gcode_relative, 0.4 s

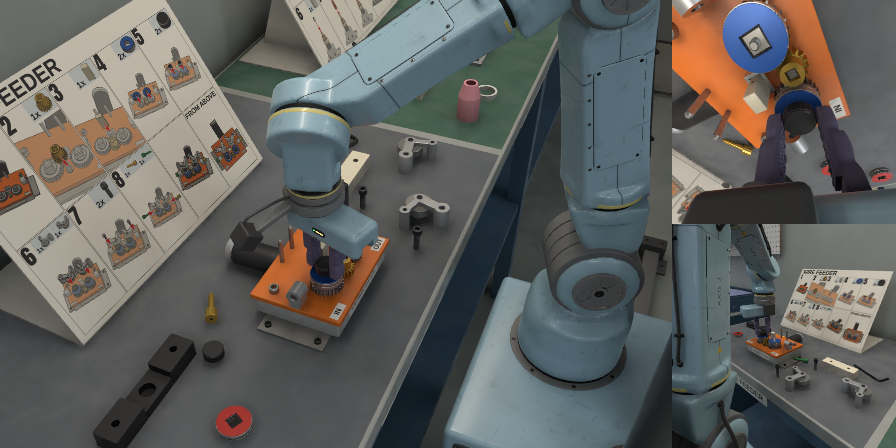R 363 205 83, 0 0 -100, -96 28 0, 25. Camera 63 773 698, 33 -68 -66, -91 -41 -3

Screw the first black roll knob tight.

G91 G1 X-0.8 Y-1.4 Z0.0 A-0.2 B0.1 C-9.4 S15.8
